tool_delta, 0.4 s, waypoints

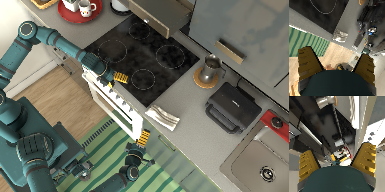R 33 1162 373, 32 19 93, -27 96 -10, 87. L -83 1150 647, 71 67 -22, 64 -74 -19, 87. Camera 2226, 3 89 45, 100 -3 0

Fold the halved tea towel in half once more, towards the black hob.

R500500500501501500499 L499498497500500500500
